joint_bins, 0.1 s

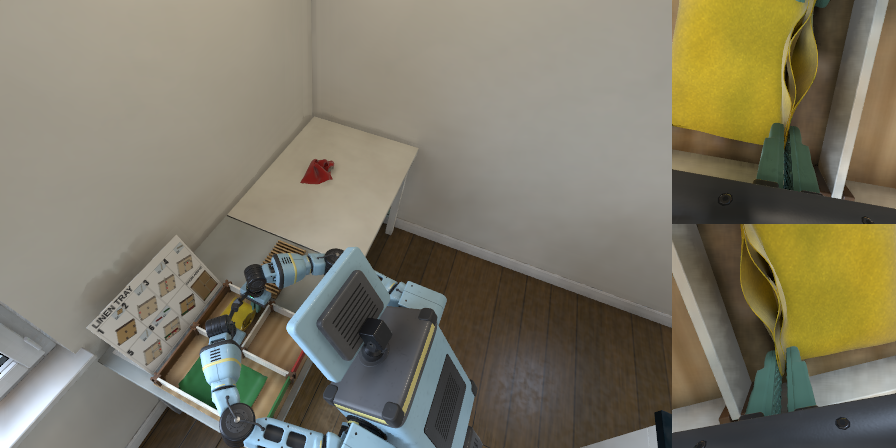R joints 122 12 -79 62 86 -91 -41, 647 -58 840, 4 13 -99, 100 0 4, 7. L joints 131 19 -96 68 -75 75 -44, 643 72 841, 4 -27 -96, -100 0 -5, 3. Torso joints 281. Base. Camera 105 428 2191, 26 -59 -77, -89 -45 4

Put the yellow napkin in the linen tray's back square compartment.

128 128 128 128 128 128 128 14 128 128 128 128 128 128 128 1 128 128 128 128
